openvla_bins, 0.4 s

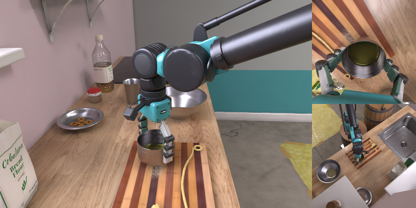R -2 127 655, 3 90 43, -56 -34 76, 103. Camera 439, -3 -90 -43

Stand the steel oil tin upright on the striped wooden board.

128 128 129 128 128 128 255
